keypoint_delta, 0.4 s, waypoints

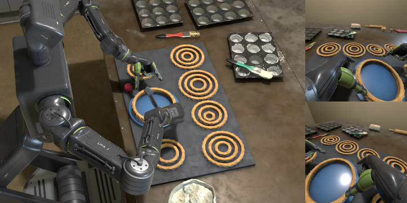R 60 1413 1102, -21 86 47, 91 -1 42, 65, tips 15 -9 124, 15 99 126, 6 43 74, -10 40 66, -22 39 59. L -15 1411 1261, 28 75 -60, -91 1 -42, 65, tips 15 8 124, 15 -100 125, 6 -43 74, -10 -40 66, -21 -39 59. Base. Camera 2288, 0 77 63, 100 0 0

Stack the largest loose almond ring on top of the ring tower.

R577480577522514490521515469t500501501i499502500m500500501r499500500l500500500 L622472548473531546471530525t500499500i500499500m500500500r500499499l500500500
